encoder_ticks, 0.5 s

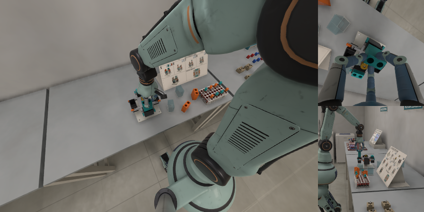R joints -16 0 126 0 47 -72, 329 104 190, 0 3 -100, 4 100 3, 26, tips 0 -19 145, 19 11 146, -19 11 146. Torso joints 291. Base. Camera 32 182 665, 45 -21 -87, -42 -91 0
1863,2049,3476,2049,2588,1231,26,0,-19,145,19,11,146,-19,11,146,291,0,0,2048

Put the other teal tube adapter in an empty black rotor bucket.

1863,2062,3488,2049,2561,1231,12,0,-7,139,1,2,135,0,2,136,291,0,0,2048
